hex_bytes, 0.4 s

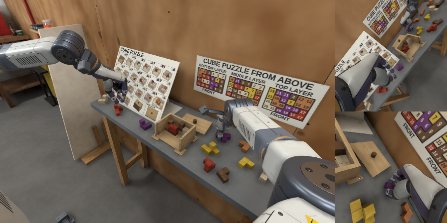R 216 488 519, 0 100 0, 16 0 99, 8, tips 15 30 124, 16 60 125, 6 44 72, -10 40 64, -21 39 58. L -178 324 522, 0 100 0, -87 0 -49, 0, tips 15 -37 125, 16 -57 126, 6 -43 74, -10 -40 66, -21 -39 60. Camera 516, 0 59 81, 100 0 0

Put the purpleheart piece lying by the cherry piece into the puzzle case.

95978E50C7FC802563FFF80C8227FB8067E68008018047CD80180E7D17FB8027D8800800800800800800FFF800800800800800800800800800800800800800800800
